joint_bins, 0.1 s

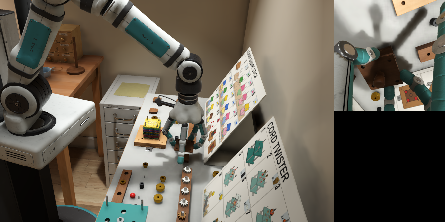R joints -16 17 110 0 53 -12, 530 141 66, 0 0 -100, 88 47 0, 49, tips 0 -36 146, 100 -33 140, 15 20 146, -22 30 147, -100 -33 140. Torso joints 540. Base. Camera 748 -686 658, -28 82 -49, 94 34 3

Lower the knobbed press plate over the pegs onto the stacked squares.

126 122 130 128 132 129 55 128 128 128 128 128 128 128 128 128 128 128 128 128 128 128 128 128 128 128
